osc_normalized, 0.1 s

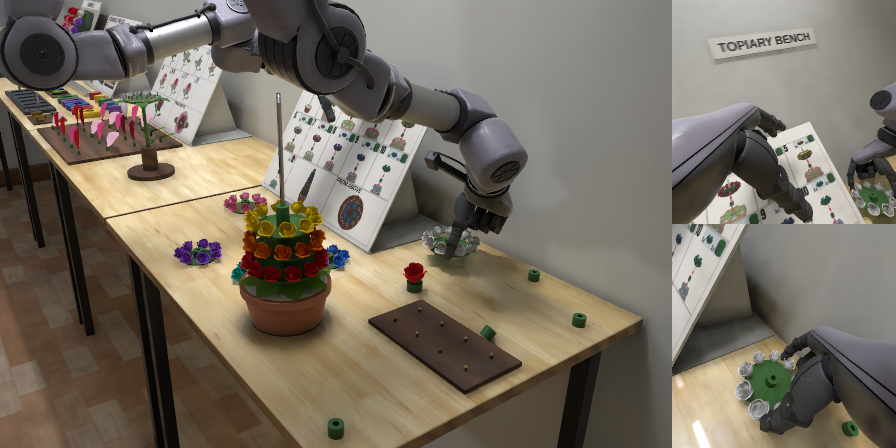R 532 -93 39, -15 22 -96, 88 48 -2, 55, tips 15 -1 124, 25 93 126, 5 45 63, -12 42 56, -28 39 52. L 462 115 257, 45 -49 -75, -82 11 -56, 96, tips 15 12 123, 26 -105 124, 5 -106 125, -16 -106 122, -40 -102 103. Base. Camera -151 -764 468, 50 77 -39, 84 -55 0

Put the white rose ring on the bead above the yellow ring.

[0.005, -0.078, 0.062, 0.000, 0.000, 0.000, 0.17, 0.000, 0.000, 0.000, 0.000, 0.000, 0.000, 0.000, 0.000, 0.000, 0.000, 0.000, 0.000, 0.000, 0.000, 0.000, 0.000, 0.000, 0.000, 0.000, 0.000, 0.000, -1.00, 0.000, 0.000, 0.000, 0.000, 0.000, 0.000, 0.000, 0.000, 0.000, 0.000, 0.000, 0.000, 0.000, 0.000, 0.000, 0.000, 0.000, 0.000]
